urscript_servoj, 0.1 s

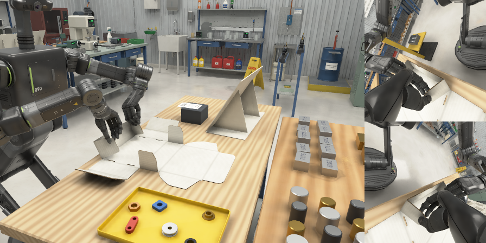R joints 71 36 -61 93 94 -82 -71, 484 -101 83, 30 1 -95, -45 88 -14, 7, tips 17 34 125, 25 57 125, 4 57 125, -13 51 122, -28 54 109. L joints 69 34 -58 95 91 -83 -68, 481 92 83, 30 0 -95, 43 89 14, 7, tips 15 -36 125, 20 -58 126, 4 -58 125, -13 -51 122, -28 -54 109. Torso joints 283. Base. Camera 1115 -910 538, -36 86 -36, 92 38 1
servoj([1.2398, 0.6243, -1.0602, 1.6314, 1.6462, -1.4318, -1.2402]) # right
rq_move(235) # right
set_thumb([0.017, 0.034, 0.125]) # right
set_index([0.025, 0.057, 0.125]) # right
set_middle([0.004, 0.057, 0.125]) # right
set_ring([-0.013, 0.051, 0.122]) # right
set_little([-0.028, 0.054, 0.109]) # right
servoj([1.2032, 0.5976, -1.0115, 1.6531, 1.5945, -1.4520, -1.1879]) # left
rq_move(236) # left
set_thumb([0.015, -0.036, 0.125]) # left
set_index([0.020, -0.058, 0.126]) # left
set_middle([0.004, -0.058, 0.125]) # left
set_ring([-0.013, -0.051, 0.122]) # left
set_little([-0.028, -0.054, 0.109]) # left
set_torso([0.283])
set_base([0.000, 0.000, 0.0000])

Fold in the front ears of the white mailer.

servoj([1.2224, 0.7063, -1.0141, 1.7536, 1.6056, -1.3481, -1.0497]) # right
rq_move(177) # right
set_thumb([0.015, 0.023, 0.125]) # right
set_index([0.023, 0.069, 0.125]) # right
set_middle([0.004, 0.069, 0.125]) # right
set_ring([-0.013, 0.066, 0.122]) # right
set_little([-0.028, 0.069, 0.110]) # right
servoj([1.1829, 0.6767, -0.9643, 1.7740, 1.5499, -1.3765, -0.9979]) # left
rq_move(176) # left
set_thumb([0.015, -0.024, 0.124]) # left
set_index([0.020, -0.070, 0.125]) # left
set_middle([0.004, -0.070, 0.125]) # left
set_ring([-0.013, -0.067, 0.122]) # left
set_little([-0.028, -0.068, 0.110]) # left
set_base([0.000, 0.000, 0.0001])
